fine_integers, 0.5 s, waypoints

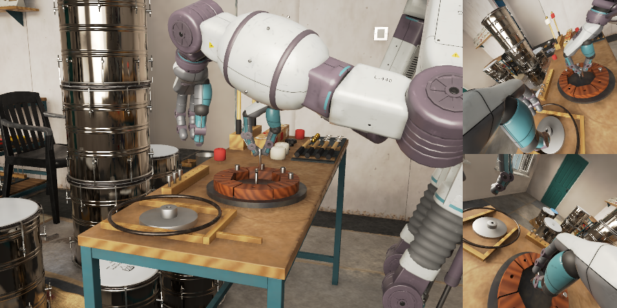R 447 143 138, 1 0 -100, 100 2 1, 4, tips 22 44 153, 34 67 154, 9 69 155. L 520 401 215, 0 -1 -100, -64 76 0, 50, tips 21 -23 153, 29 -93 154, 6 -93 154. Camera 103 1283 390, 34 -91 -22, -94 -35 1
44658,14307,13781,21949,22437,107,379,2215,4409,15265,3394,6707,15444,931,6949,15458,52007,40065,21540,10772,-29482,70,4991,2135,-2281,15294,2937,-9301,15429,551,-9322,15427

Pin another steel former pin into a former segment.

39065,14837,11274,21957,22453,-12,0,2292,5577,14886,3265,6298,15320,874,6238,15144,52000,40059,21506,10771,-29480,60,5006,2158,-2259,15288,2941,-9236,15427,531,-9368,15434
